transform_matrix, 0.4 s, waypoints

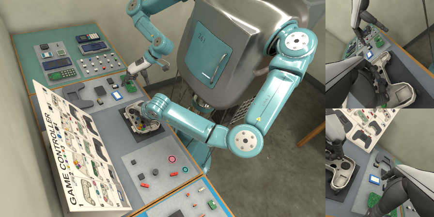R 329 -161 69, 0 1 -100, 95 -31 0, 72, tips 15 -12 123, 15 105 124, 6 44 74. L 381 13 30, -3 5 -100, -11 99 5, 7, tips 18 -30 107, 19 -62 108, 6 -43 70. Base. Camera 687 462 756, -44 -49 -76, -84 52 15
right matrix: 0.312 0.950 0.003 0.329 0.950 -0.312 0.007 -0.161 0.008 0.001 -1.000 0.069; gripper: 0.072; thumb: 0.015 -0.012 0.123; index: 0.015 0.105 0.124; middle: 0.006 0.044 0.074
left matrix: -0.994 -0.109 -0.030 0.381 -0.110 0.993 0.047 0.013 0.024 0.050 -0.998 0.030; gripper: 0.007; thumb: 0.018 -0.030 0.107; index: 0.019 -0.062 0.108; middle: 0.006 -0.043 0.070
base: 0.000 0.000 0.000

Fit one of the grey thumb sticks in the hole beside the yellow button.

right matrix: 0.312 0.950 0.002 0.329 0.950 -0.312 0.007 -0.161 0.008 0.000 -1.000 0.069; index: 0.015 0.106 0.124
left matrix: -0.993 -0.111 -0.030 0.382 -0.112 0.992 0.050 0.014 0.024 0.053 -0.998 0.025; gripper: 0.005; thumb: 0.017 -0.032 0.106; index: 0.018 -0.060 0.108
